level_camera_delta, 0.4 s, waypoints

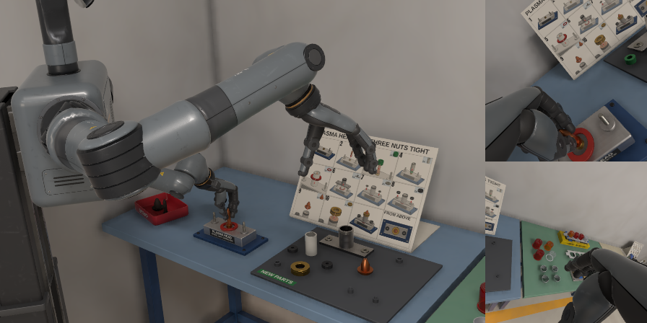R 144 414 1038, 0 100 0, 99 0 16, 96, tips 17 -13 122, 29 106 123, 6 107 125, -18 107 121. L -94 776 1612, 3 100 1, -66 3 -75, 2, tips 17 -37 123, 24 -57 125, 6 -54 124, -14 -43 56. Camera 853, -2 35 93, 100 7 0

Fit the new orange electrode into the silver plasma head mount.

R500500500500500500500 L499501500500500500498t502490497i499509497m500502499r500501500
